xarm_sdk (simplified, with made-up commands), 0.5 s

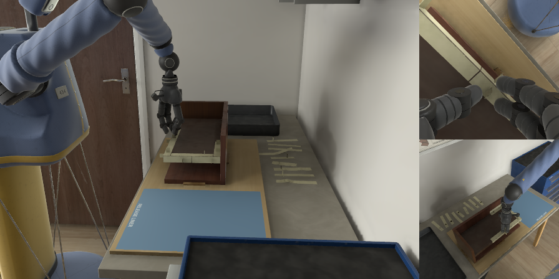R 567 -19 164, 0 0 -100, -69 73 0, 15, tips 0 -20 177, 15 18 178, -15 18 179. Base. Camera 815 -1462 649, -6 94 -34, 100 7 0
arm.set_servo_cartesian([566.9, -18.9, 163.9, -180.0, 0.2, -136.5])
arm.set_gripper_position(86)
arm.move_thumb(0.0, -20.0, 176.7)
arm.move_index(15.2, 18.0, 178.4)
arm.move_middle(-15.2, 17.7, 178.6)
base.move(0.0, 0.0, 0.0)

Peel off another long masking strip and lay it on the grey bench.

arm.set_servo_cartesian([566.8, -18.4, 145.5, -180.0, 0.3, -136.5])
arm.set_gripper_position(0)
arm.move_thumb(0.0, -10.4, 176.7)
arm.move_index(15.2, 6.6, 178.5)
arm.move_middle(-15.2, 6.9, 178.7)
base.move(0.0, 0.1, 0.0)
